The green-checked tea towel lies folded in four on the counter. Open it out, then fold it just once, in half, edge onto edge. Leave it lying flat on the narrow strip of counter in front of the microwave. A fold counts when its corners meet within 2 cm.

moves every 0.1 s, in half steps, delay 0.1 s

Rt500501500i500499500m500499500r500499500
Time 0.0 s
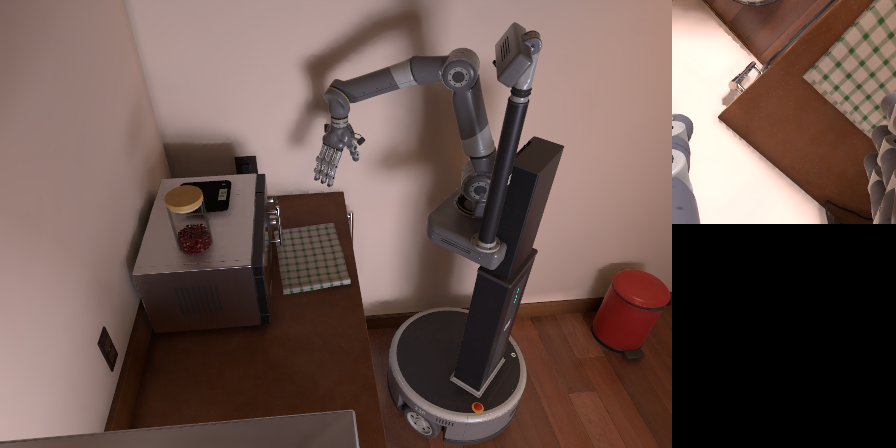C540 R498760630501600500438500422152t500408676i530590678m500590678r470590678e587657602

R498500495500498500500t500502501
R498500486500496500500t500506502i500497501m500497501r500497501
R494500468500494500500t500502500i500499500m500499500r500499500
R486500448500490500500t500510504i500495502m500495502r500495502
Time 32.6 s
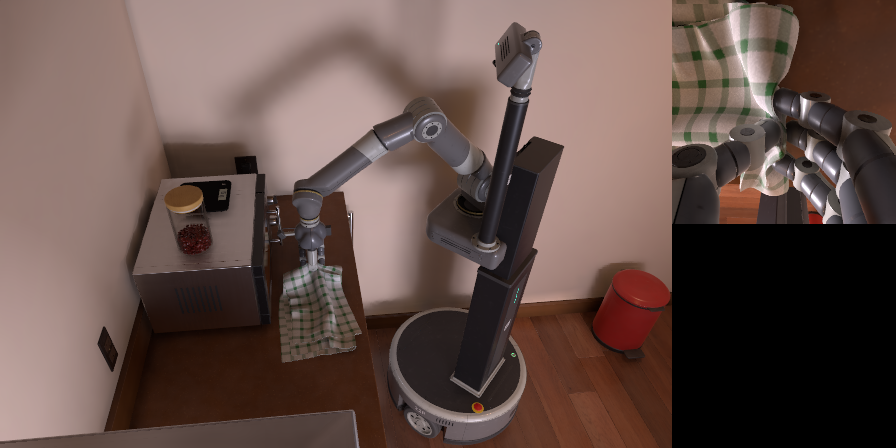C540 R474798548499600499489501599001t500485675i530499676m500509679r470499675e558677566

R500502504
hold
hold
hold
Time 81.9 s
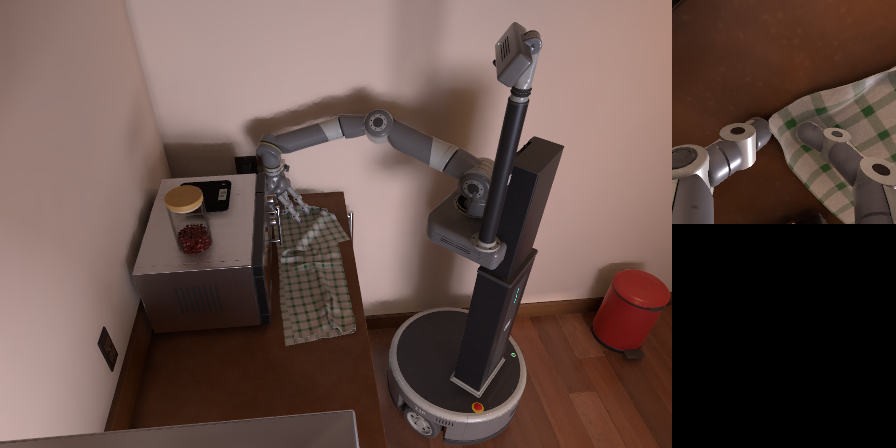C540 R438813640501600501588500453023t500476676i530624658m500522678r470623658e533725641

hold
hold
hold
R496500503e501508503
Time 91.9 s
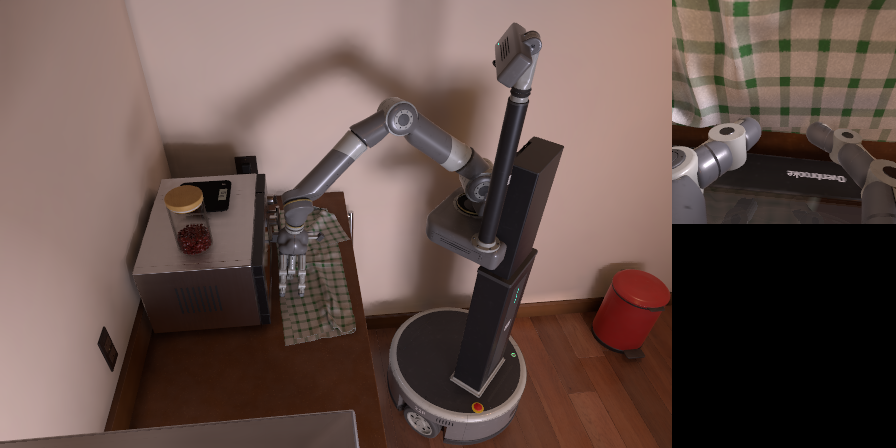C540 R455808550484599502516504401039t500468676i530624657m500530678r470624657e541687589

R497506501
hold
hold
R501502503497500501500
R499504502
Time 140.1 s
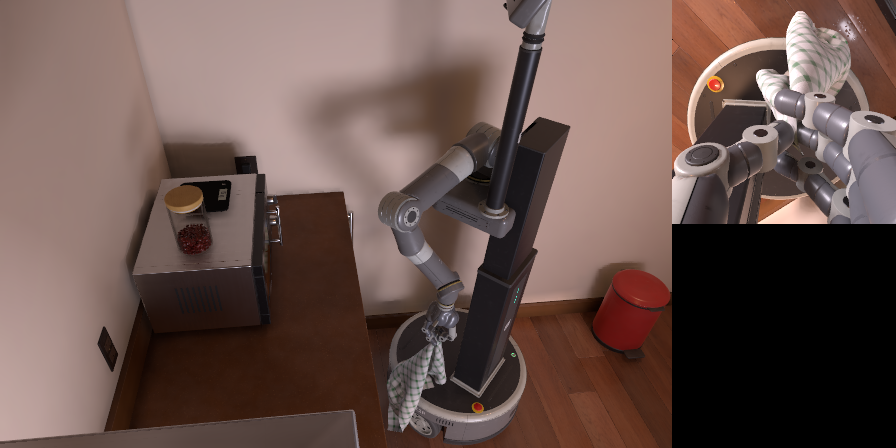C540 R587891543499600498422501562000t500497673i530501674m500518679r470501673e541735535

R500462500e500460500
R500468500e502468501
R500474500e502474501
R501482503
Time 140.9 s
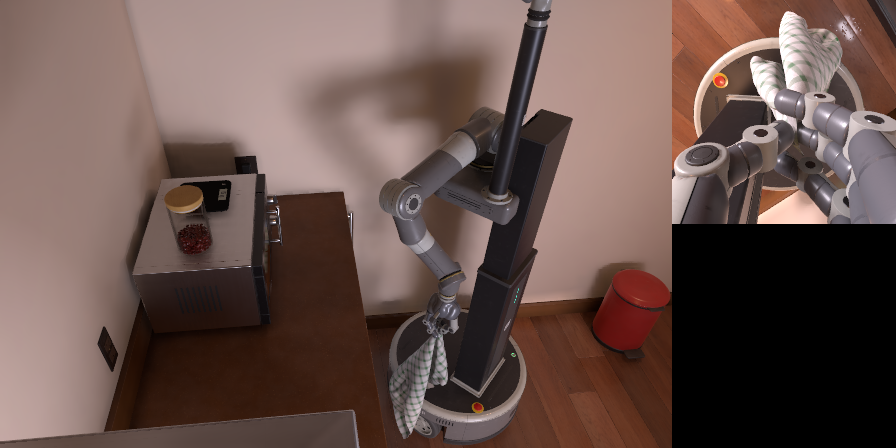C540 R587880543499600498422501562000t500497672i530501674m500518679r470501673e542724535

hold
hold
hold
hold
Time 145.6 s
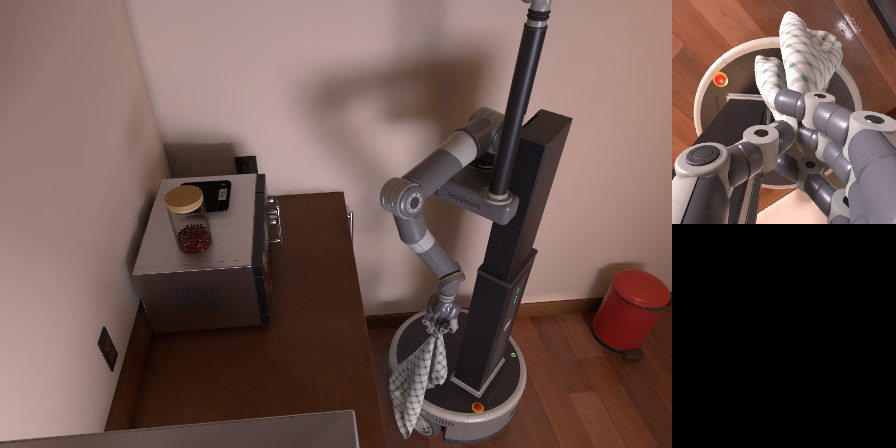C540 R586879543500600499421500561000t500497672i530501674m500519680r470501673e542722534

R481462484500486500500
R477456479500484500500
R473452477500482500500
R469448477500478500500
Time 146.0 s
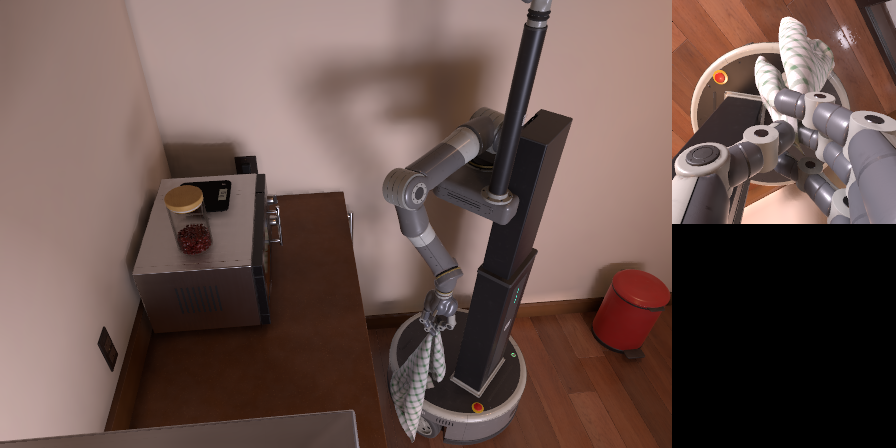C540 R582869538500600499415500552000t500497672i530501674m500519680r470501673e543712531

R467438476500476500500
R467430472502474501500
R466426469503472499500
R465424468501472498500
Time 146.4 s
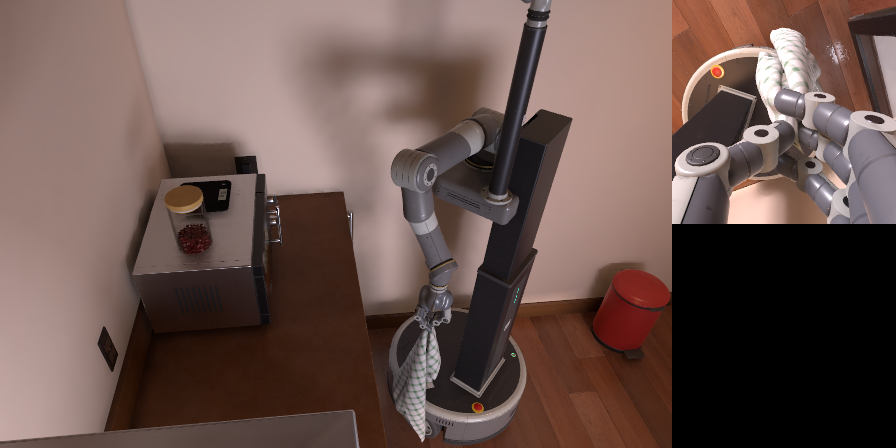C540 R574855532500600499406500535000t500497672i530501674m500519680r470501673e547694526

R465424473500472500500
R464424474500472500500
R467426472500470500500
R469428473502470501500
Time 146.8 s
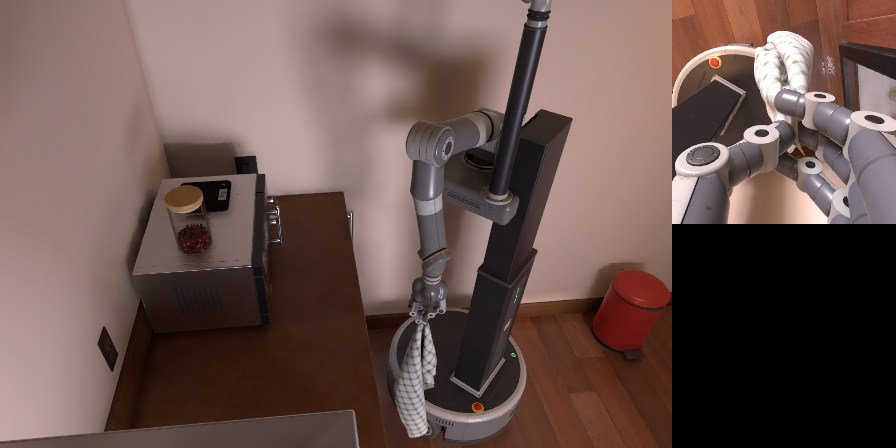C540 R566838525500600499401501513000t500498672i530501674m500519680r470501673e555673525

R471430474502470501500
R472432472500470500500
R474436471500472500500
R478440473502474501500
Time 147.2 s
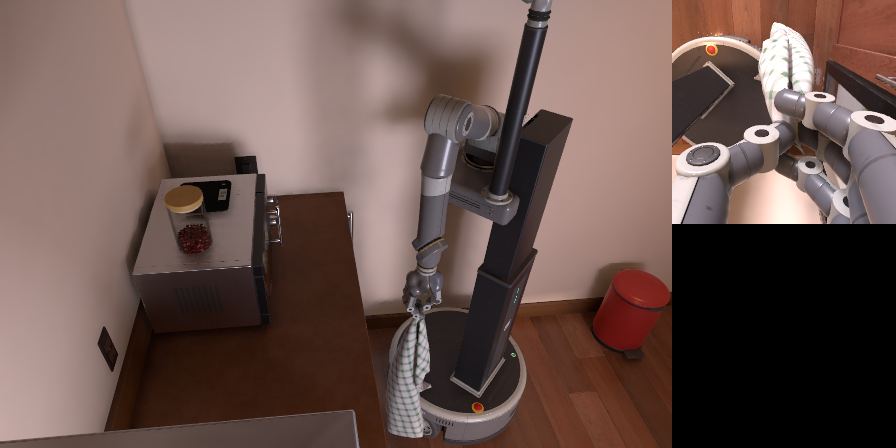C540 R560823519500600499401500490000t500498672i530501674m500519680r470501673e565656527

R483442476502472501500
R486444479500472500500r500499500
R485442481500472500500
R482440482499470502500
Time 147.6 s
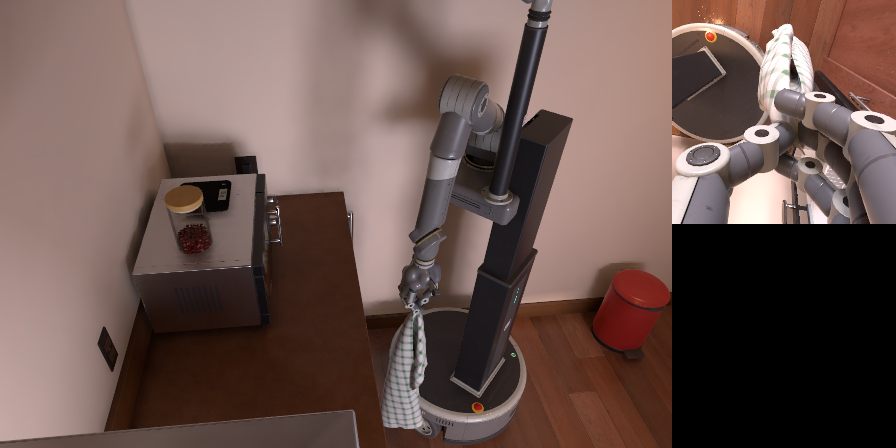C540 R557811514500600499404500472000t500498672i530501674m500519680r470501673e573645530

R484440478499470502500
R485440477499468502500
R483440476498468504500
R483440476498468504500
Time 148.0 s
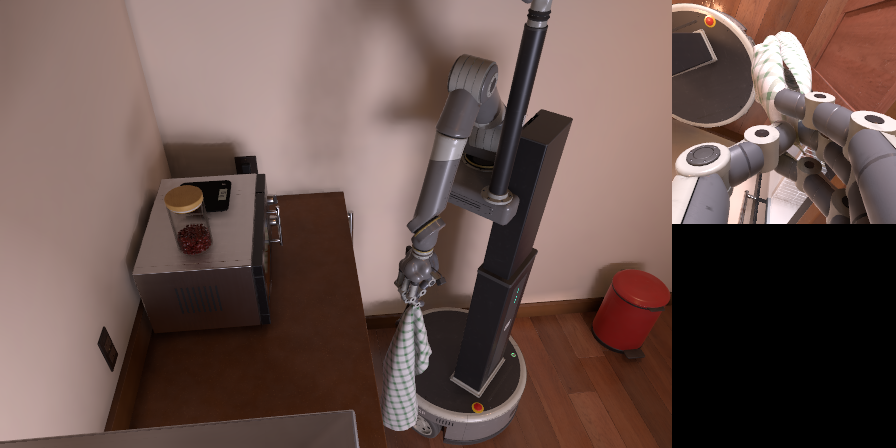C540 R553796508499600498415498447000t500498672i530501674m500519680r470500673e578635536

R486440475498466504500
R489440474500466504500
R491442473499468506500
R491442473497466505500
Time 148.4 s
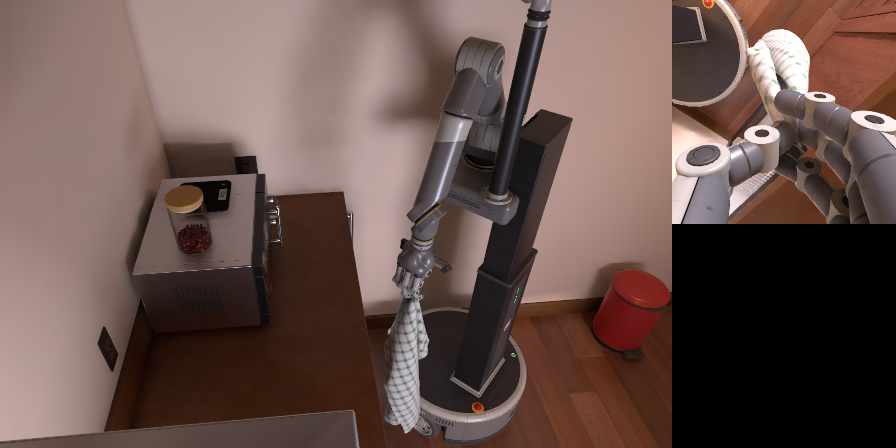C540 R551783502496600496432494427000t500498672i530501674m500519680r470500673e583627544

R490440477497466505500
R485440481499468506500
R487440482499468506500
R492442480499468506500
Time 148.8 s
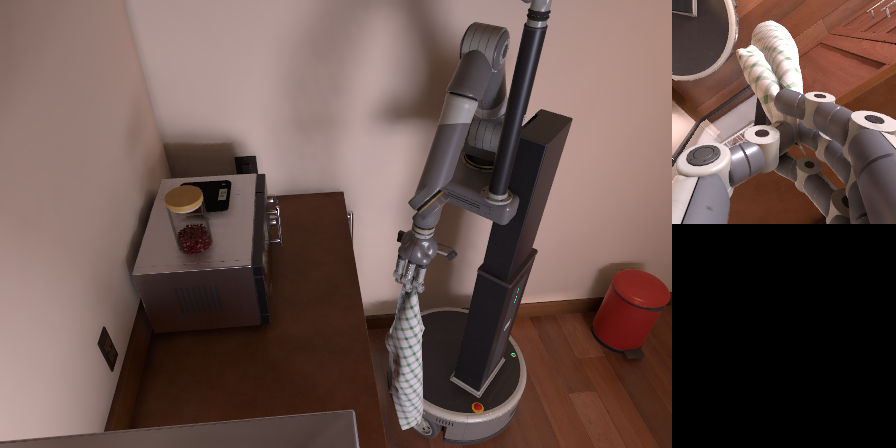C540 R549770497493599493453490412000t500498672i530501674m500519680r470500673e587621551

R494444481499468506500
R495446484499470506500
R494446486500472509500
R497446485500472509500
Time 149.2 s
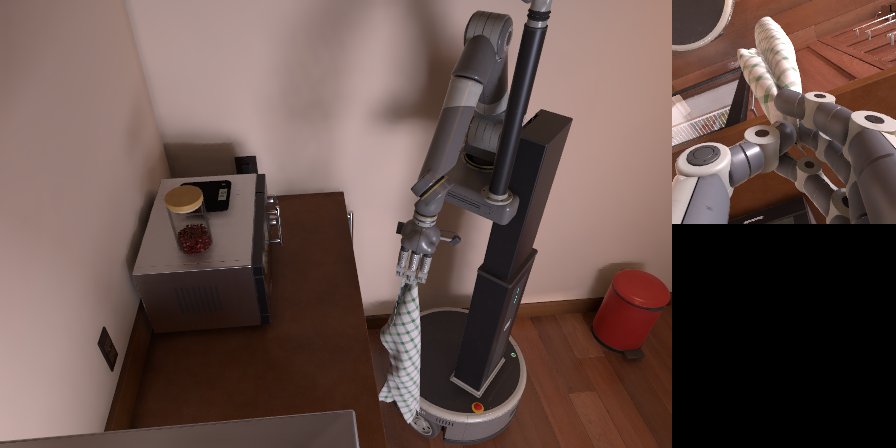C540 R547757493490599490476487404000t500498672i530501674m500519680r470500673e590617559

R498444486501474507500
R497442485500474509500
R496440487498472508500
R497438489500472509500
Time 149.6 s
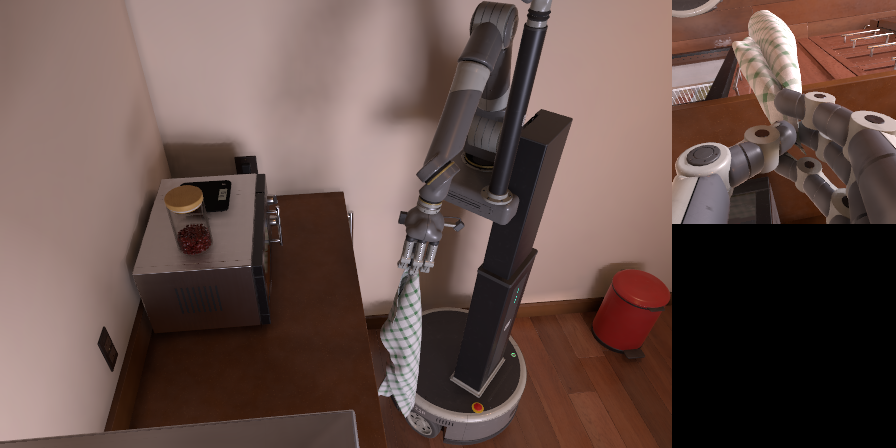C540 R547746490486598487495487401000t500498672i530501674m500519680r470500673e594613566

R497436489499472511500
R497434487498472512500
R499434488500472513500
R498436490500472513500
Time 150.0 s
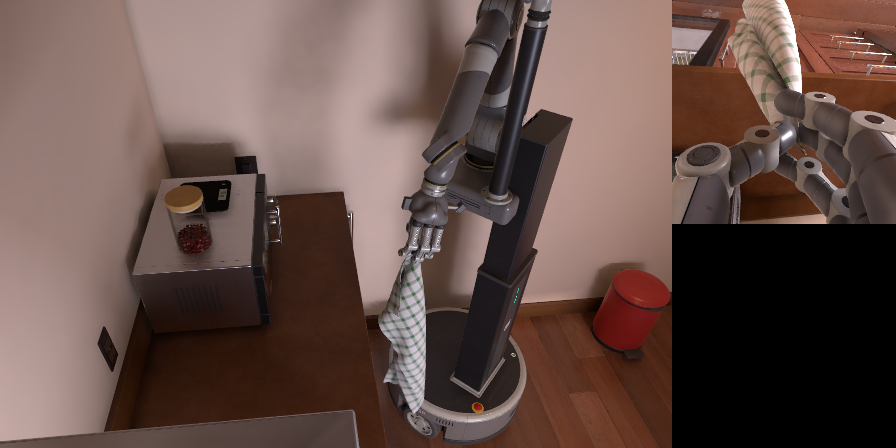C540 R546732488481597483518486403000t500498672i530501674m500519680r470500673e599610573

R497438489500472513500
R497438489502474514500
R496442491502476514500
R497446492500476513500
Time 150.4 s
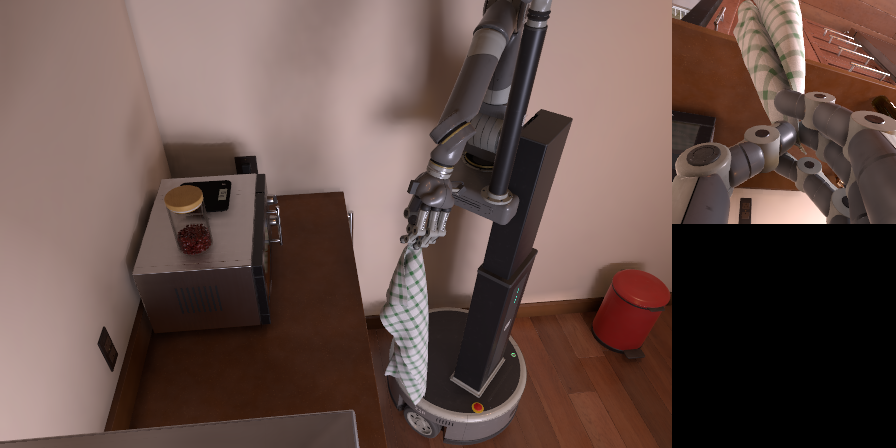C540 R546716485474594478542490410000t500498672i530501674m500519680r470500673e605608580

R497448492501478512500
R497448494501480512500
R497454494501482512500
R497458492502484510500
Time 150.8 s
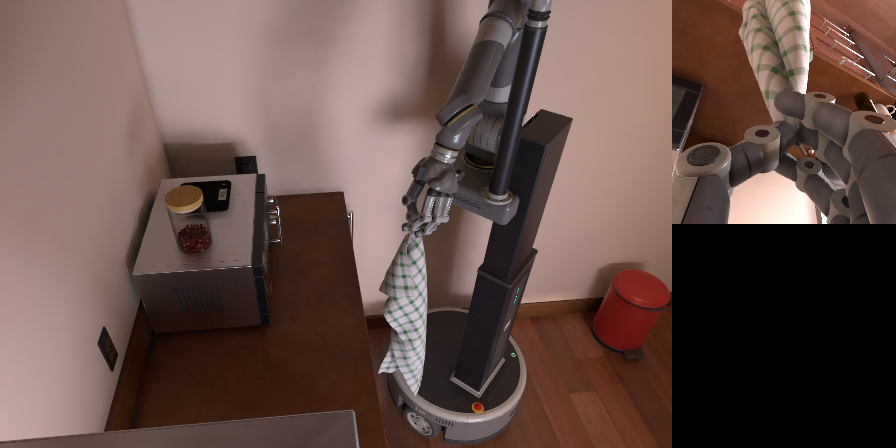C540 R545705484469591473557495418000t500498672i530501674m500519680r470500673e609607585

R498466495503488508500
R498474499501490507500
R500484500499492506500
R500490500
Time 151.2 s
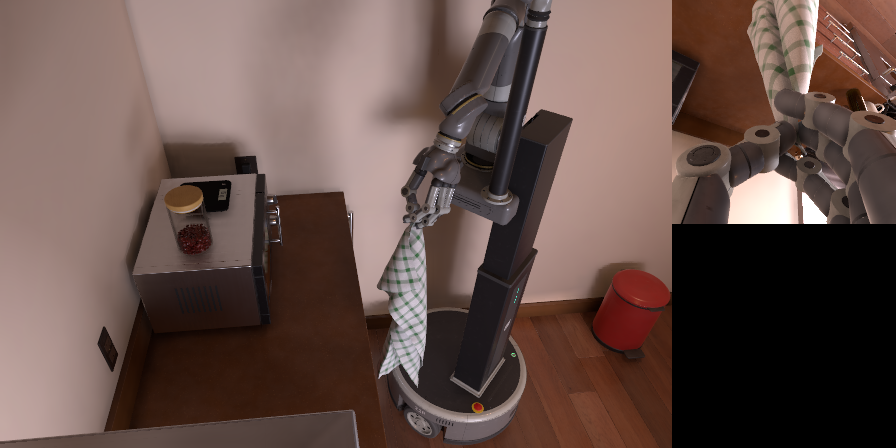C540 R545699483467590472564500423000t500498672i530501674m500519680r470500673e611607587

hold
R500498500500498500500
R500500500
hold
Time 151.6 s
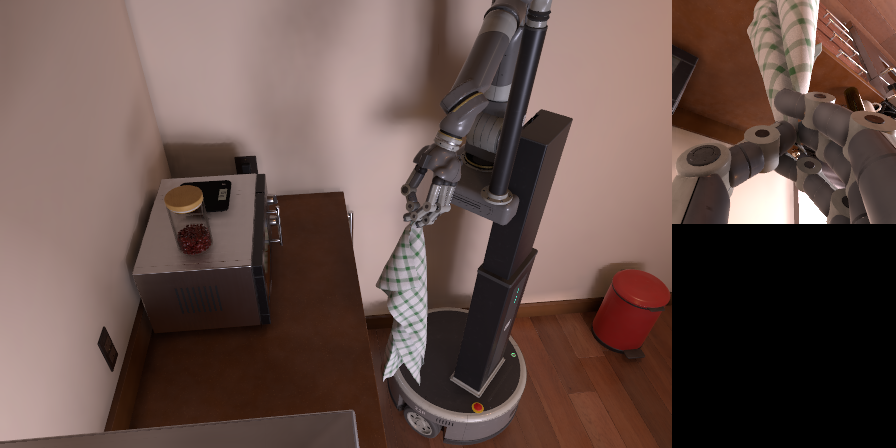C540 R545698483466589470566500425000t500498672i530501674m500519680r470500673e612606588

hold
hold
hold
hold
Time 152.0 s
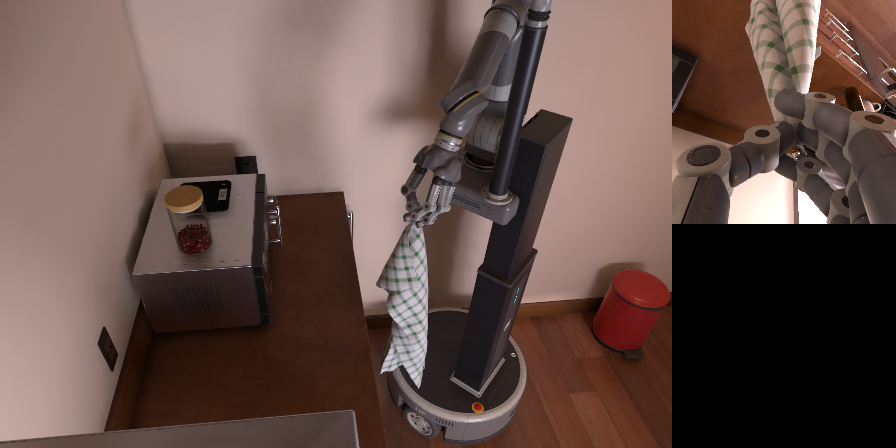C540 R545698483466589470566500425000t500498672i530501674m500519680r470500673e612606588

hold
hold
hold
hold
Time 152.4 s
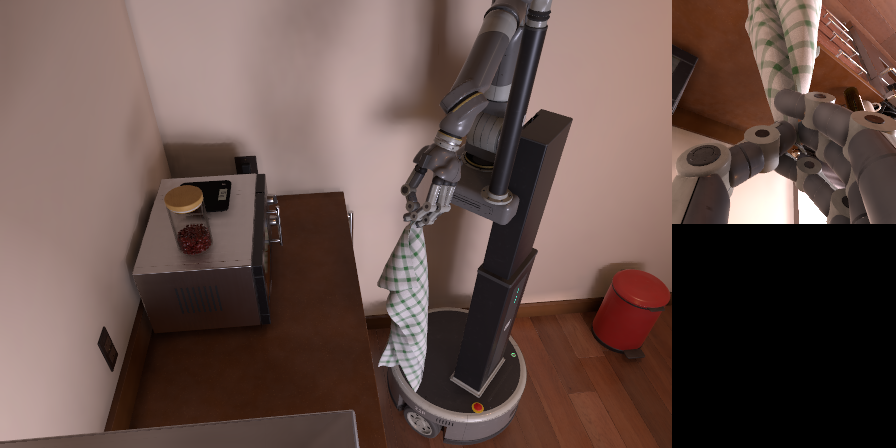C540 R545698483466589470566500425000t500498672i530501674m500519680r470500673e612606588

hold
hold
hold
hold
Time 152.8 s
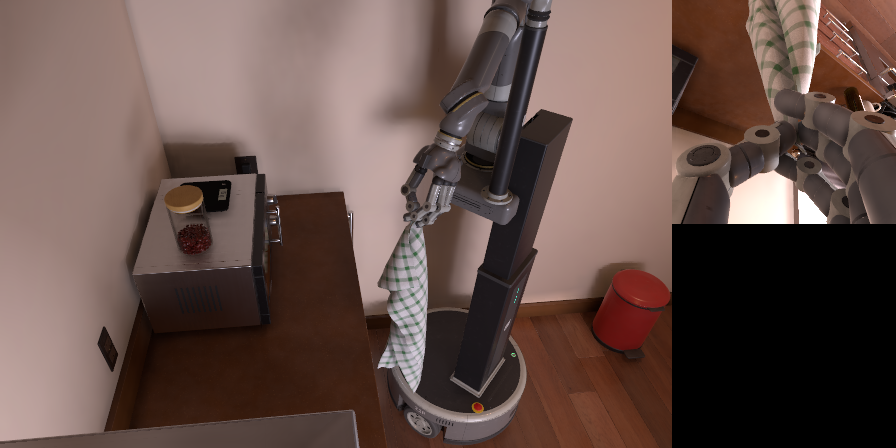C540 R545698483466589470566500425000t500498672i530501674m500519680r470500673e612606588

hold
hold
hold
hold
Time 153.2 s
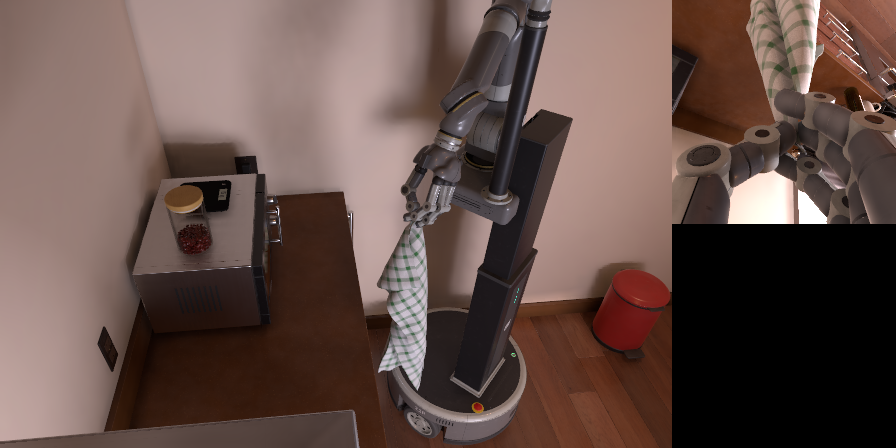C540 R545698483466589470566500425000t500498672i530501674m500519680r470500673e612606588

hold
hold
hold
hold
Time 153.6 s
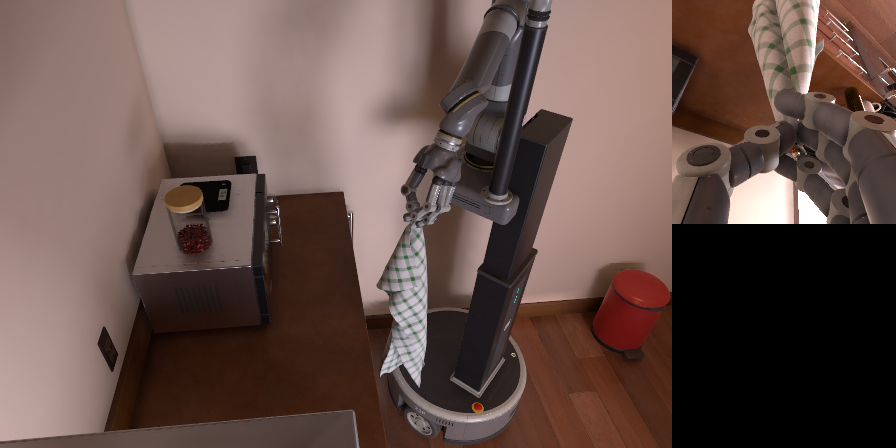C540 R545698483466589470566500425000t500498672i530501674m500519680r470500673e612606588

hold
hold
hold
hold
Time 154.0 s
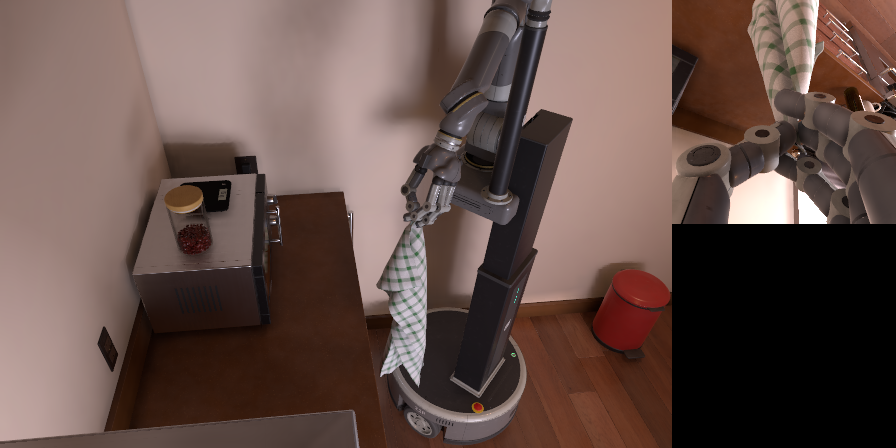C540 R545698483466589470566500425000t500498672i530501674m500519680r470500673e612606588

hold
hold
hold
hold
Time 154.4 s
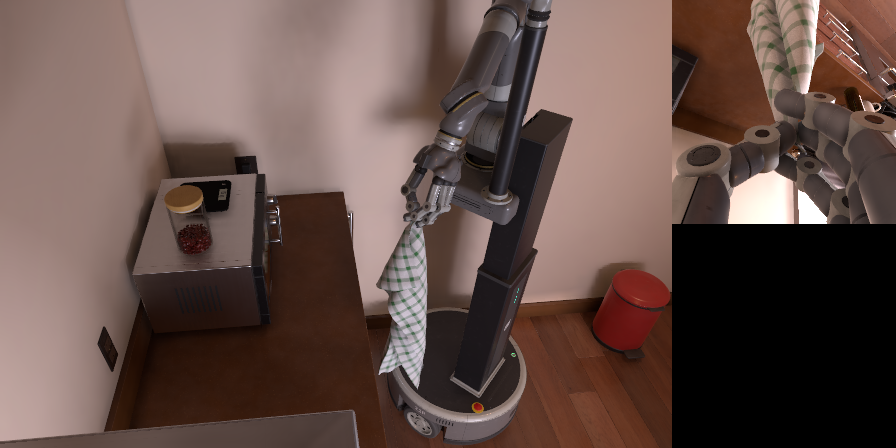C540 R545698483466589470566500425000t500498672i530501674m500519680r470500673e612606588

hold
hold
hold
hold
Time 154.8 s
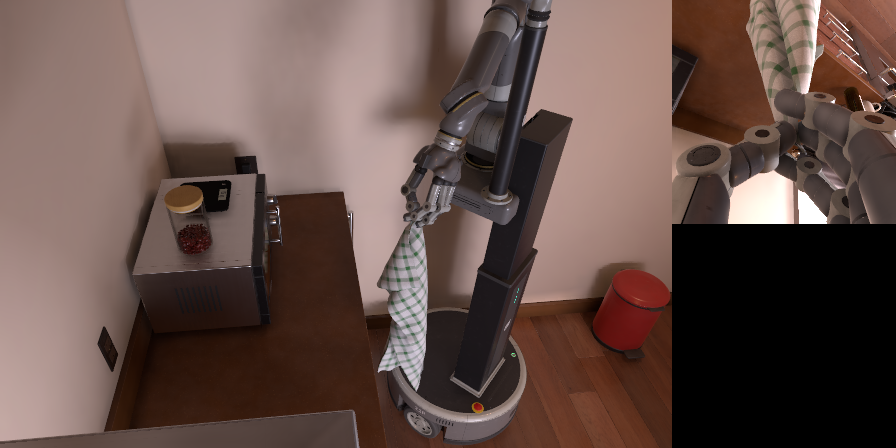C540 R545698483466589470566500425000t500498672i530501674m500519680r470500673e612606588

hold
hold
hold
hold
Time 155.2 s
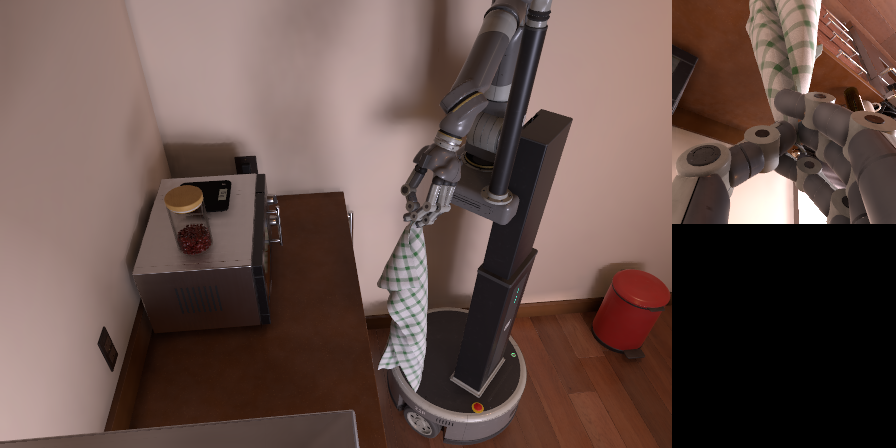C540 R545698483466589470566500425000t500498672i530501674m500519680r470500673e612606588

hold
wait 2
R500496500502502501500
R499492502503504499500
R496484503499504497500
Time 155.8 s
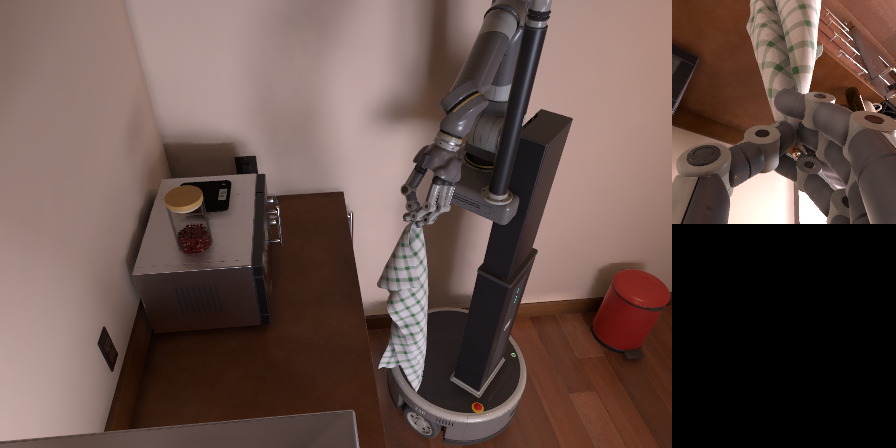C540 R544697483466589471566501424000t500498672i530501674m500519680r470500673e612606588

R494476503499506497500
R492468503498510495500
R489464503498512495500
R487460504498512495500
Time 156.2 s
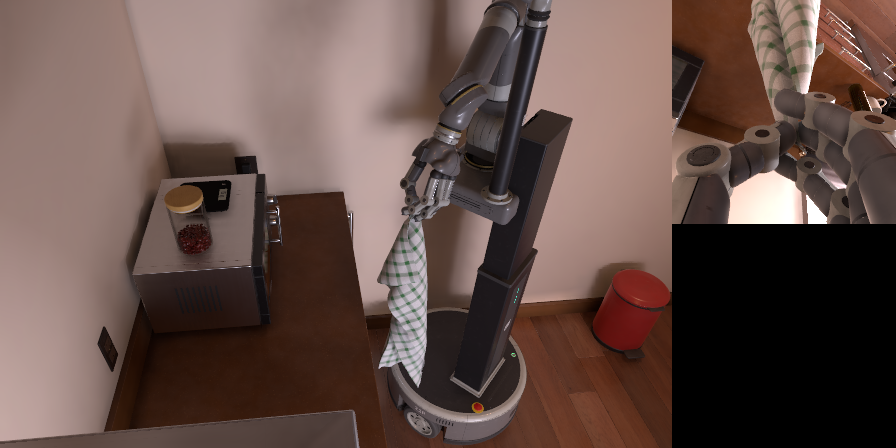C540 R543692483467590472562499421000t500498672i530501674m500519680r470500673e612606588

R487456504498514495500
R487452504497516494500
R485448503497518492500
R483446507497520492500
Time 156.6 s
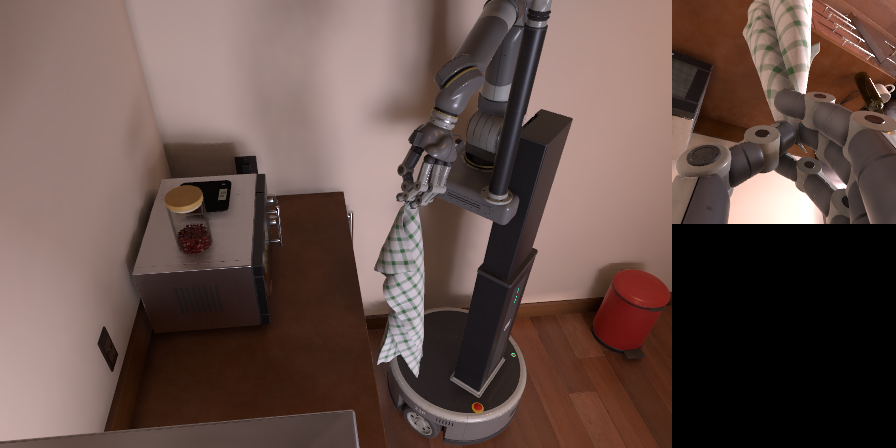C540 R540683484468591474553494415000t500498672i530501674m500519680r470500673e611606588

R482444509497520492500
R484444510497522494500
R482446509497522494500
R480448508497522492500
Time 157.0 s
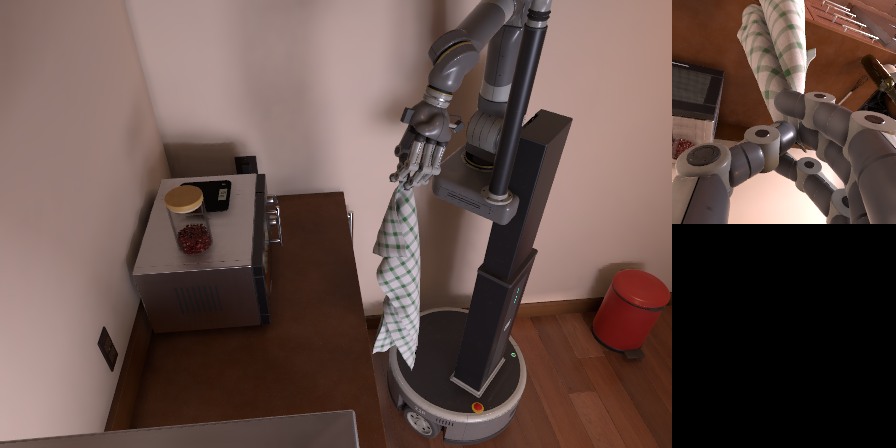C540 R536670485469592477538489408000t500498672i530501674m500519680r470500673e610607587

R476448508497524492500
R477450510497524494500
R480452512497524494500
R482454513497524494500
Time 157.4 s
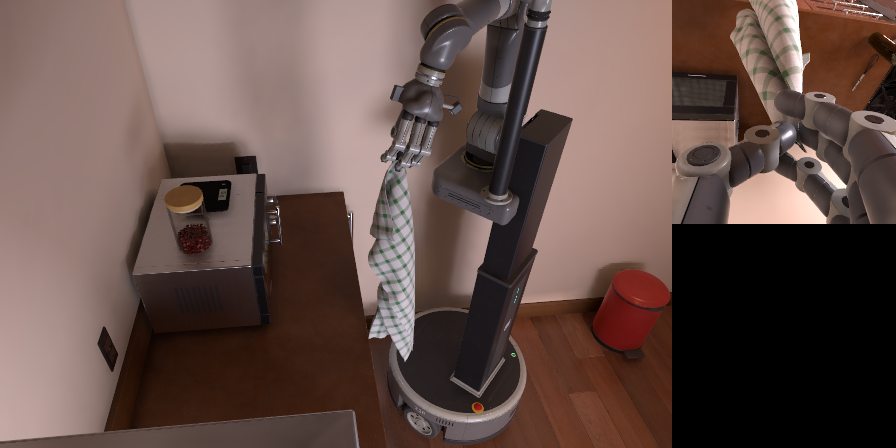C540 R531659487471593480520485403000t500498672i530501674m500519680r470500673e607607584

R481458510497522494500
R478462511498522495500
R478464511498522495500
R477470513497522496500
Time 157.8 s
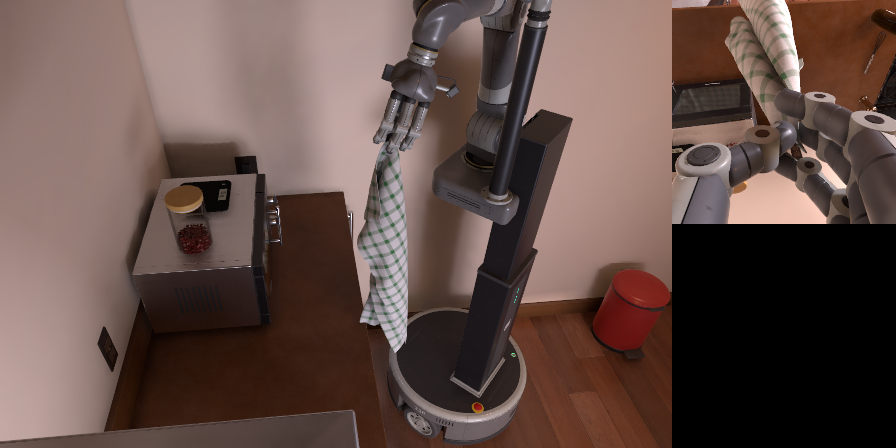C540 R527649490472594482502482402000t500498672i530501674m500519680r470500673e603608581

R478476516497522496500
R479482519496522498500e495506488
R477484518496520498500
R477488522496520498500
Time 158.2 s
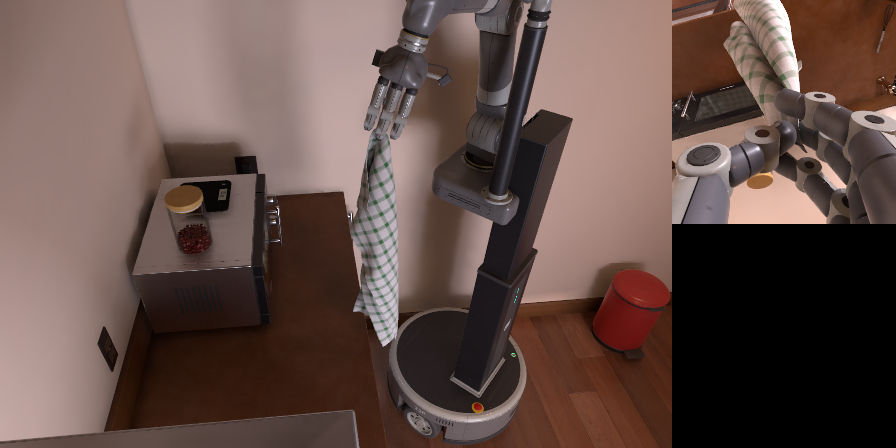C540 R521644493471595485485480403000t500498672i530501674m500519680r470500673e600609579

R473490531496524500500
R470490536496524500500
R471488539496522500500
R472490542496524500500
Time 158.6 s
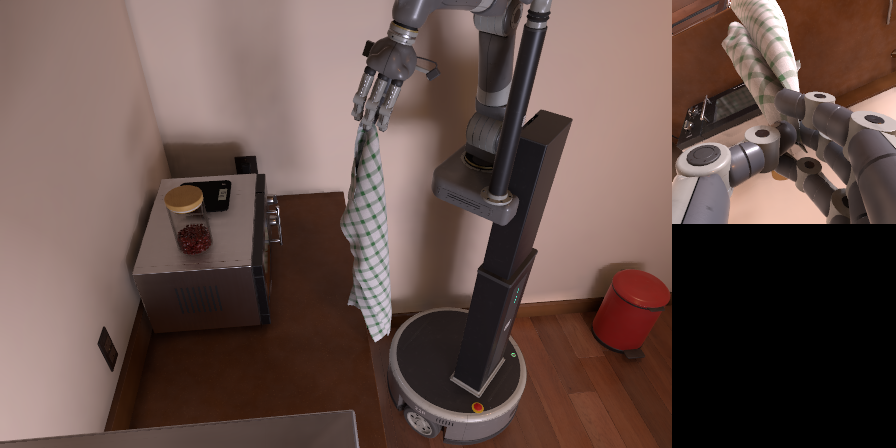C540 R515641499470594487468477408000t500498672i530501674m500519680r470500673e599609579

R472490546495524502500
R470492550495524502500
R469494551493524501500
R469494551494524503500
